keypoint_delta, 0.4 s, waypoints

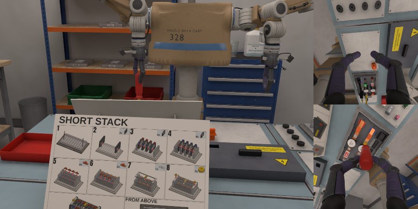R -77 301 1243, 0 100 0, -40 0 92, 23, tips 0 -19 145, 0 20 146. L 460 311 1154, 0 100 0, -13 0 -99, 24, tips 0 20 146, 0 -20 146. Base. Camera 537, 0 32 95, 100 -1 0

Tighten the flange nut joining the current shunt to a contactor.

R502493499496499515505499487t500530485i500457474 L500500500500500504499500495t500499500i500500500 B500501500
